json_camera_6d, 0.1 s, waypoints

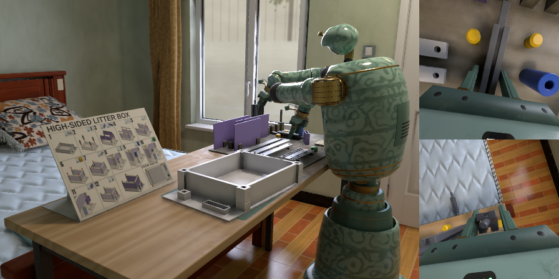R 296 -188 2284, -39 77 51, 62 -19 76, 42. L 446 -18 2049, -26 86 44, 67 -17 72, 46. Base. Camera 1265, 0 -97 -23
{"right": {"position": [0.296, -0.188, 2.284], "rotation": [-0.678, -0.614, 0.405, 0.622, -0.185, 0.761], "gripper": 0.042}, "left": {"position": [0.446, -0.018, 2.049], "rotation": [-0.695, -0.482, 0.534, 0.671, -0.168, 0.722], "gripper": 0.046}, "base": [0.000, 0.000, 0.000]}

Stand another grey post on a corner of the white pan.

{"right": {"position": [0.296, -0.188, 2.284], "rotation": [-0.681, -0.614, 0.399, 0.615, -0.183, 0.767], "gripper": 0.004}, "left": {"position": [0.446, -0.018, 2.049], "rotation": [-0.696, -0.483, 0.531, 0.670, -0.172, 0.722], "gripper": 0.014}, "base": [0.000, 0.000, 0.000]}
